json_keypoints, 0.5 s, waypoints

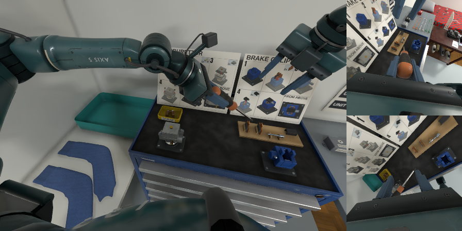R 505 -155 268, 28 24 -93, -41 -84 -34, 58. L 449 -26 230, 27 -75 -60, -96 -27 -9, 29. Base. Head 15 44. Camera 109 21 473, 69 18 -70, 25 -97 0
{"right": {"points": [471.0, -183.2, 379.8, 521.1, -121.5, 281.7, 488.6, -187.5, 254.8]}, "left": {"points": [416.6, 64.1, 302.5, 425.3, -32.7, 227.9, 472.4, -19.3, 232.3]}, "base": [0.0, 0.0, 0.000], "head": [0.254, 0.770]}

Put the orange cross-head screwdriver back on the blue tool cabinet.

{"right": {"points": [474.4, -108.6, 386.6, 510.5, -83.0, 269.6, 448.5, -115.7, 264.5]}, "left": {"points": [415.6, 62.2, 294.7, 439.6, -34.2, 226.6, 458.5, -27.5, 226.7]}, "base": [-0.1, -0.1, 0.000]}
